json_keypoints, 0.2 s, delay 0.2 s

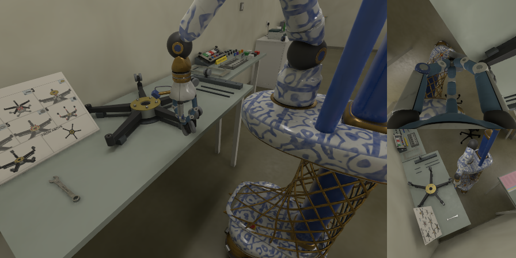R 355 289 933, 0 0 -100, 41 -91 0, 5, tips 0 -11 146, 12 6 146, -6 4 144. Base. Camera -26 748 1296, 49 -66 -56, -82 -58 -3
{"arm": {"points": [354.3, 288.9, 1052.6, 349.6, 300.6, 932.6, 359.6, 278.0, 932.5], "thumb": [0.0, -10.8, 146.1], "index": [11.6, 5.8, 146.1], "middle": [-6.0, 4.1, 143.7]}, "base": [0.0, 0.0, 0.000]}

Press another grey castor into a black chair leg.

{"arm": {"points": [354.3, 289.2, 1052.7, 350.5, 298.6, 932.7, 358.7, 280.3, 932.7], "thumb": [1.0, -0.6, 141.2], "index": [-0.6, -6.9, 136.3], "middle": [-4.9, 3.3, 142.6]}, "base": [61.8, 66.7, 0.000]}
